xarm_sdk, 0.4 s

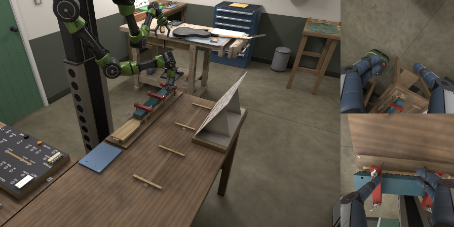R 436 211 983, 0 -1 -100, 20 -98 1, 75, tips 0 -44 146, 12 48 147, -12 48 146. L 79 700 1148, 0 0 -100, 87 50 0, 71, tips 0 45 145, 12 -43 146, -12 -44 146. Base. Camera 1129 -1088 1787, -39 72 -57, 88 48 2
right.set_servo_cartesian([436.3, 210.9, 983.5, 179.4, 0.0, 11.8])
right.set_gripper_position(507)
right.move_thumb(0.0, -44.3, 145.8)
right.move_index(11.5, 48.2, 146.7)
right.move_middle(-11.5, 47.8, 146.1)
left.set_servo_cartesian([78.9, 700.0, 1147.7, -179.9, -0.3, 119.9])
left.set_gripper_position(482)
left.move_thumb(0.0, 45.1, 145.4)
left.move_index(11.5, -43.1, 146.2)
left.move_middle(-11.5, -43.8, 146.3)
base.move(0.0, 0.0, 0.0)

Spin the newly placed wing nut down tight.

right.set_servo_cartesian([440.6, 223.7, 982.6, 179.3, -0.1, 12.0])
right.set_gripper_position(576)
right.move_thumb(0.0, -55.5, 145.2)
right.move_index(11.5, 47.4, 146.2)
right.move_middle(-11.5, 47.8, 146.0)
left.set_servo_cartesian([78.6, 700.4, 1147.4, -179.9, -0.2, 119.9])
left.move_thumb(0.0, 45.6, 144.9)
left.move_index(11.5, -43.5, 146.2)
left.move_middle(-11.5, -43.4, 146.2)
base.move(0.0, 0.1, 0.0)
